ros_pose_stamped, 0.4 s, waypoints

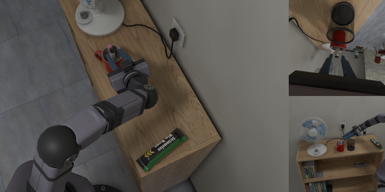R 570 -5 1228, 60 63 -49, -72 69 0, 37. Camera 80 -293 2202, 36 13 -92, 33 -94 0
pose: {position: {x: 0.5699, y: -0.0048, z: 1.2282}, orientation: {x: -0.339, y: 0.794, z: 0.200, w: 0.464}}
gripper: {position: 0.0366}

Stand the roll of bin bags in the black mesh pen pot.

pose: {position: {x: 0.5253, y: -0.0464, z: 1.2639}, orientation: {x: -0.290, y: 0.826, z: 0.186, w: 0.446}}
gripper: {position: 0.0684}
